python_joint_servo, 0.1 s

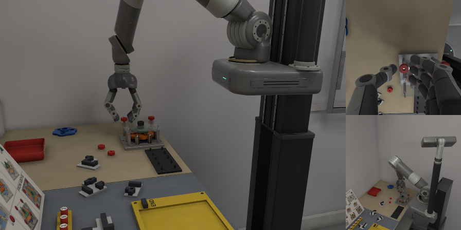R joints -15 51 -48 118 49 48 91, 481 -195 99, 0 0 -100, -100 -5 0, 33, tips 0 -29 176, 30 26 178, 0 27 179, -30 26 178. Torso joints 873. Base. Camera 500 1081 467, -16 -95 -28, -99 16 2
arm.servo_j([-0.268, 0.893, -0.834, 2.061, 0.859, 0.831, 1.588])
arm.gripper.move(0.033)
arm.move_thumb(0.000, -0.029, 0.176)
arm.move_index(0.030, 0.026, 0.178)
arm.move_middle(0.000, 0.027, 0.179)
arm.move_ring(-0.030, 0.026, 0.178)
torso.move(0.873)
base.move(0.000, 0.000, 0.000)

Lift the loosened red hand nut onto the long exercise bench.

arm.servo_j([-0.338, 0.967, -0.931, 2.059, 0.932, 0.931, 1.977])
arm.gripper.move(0.032)
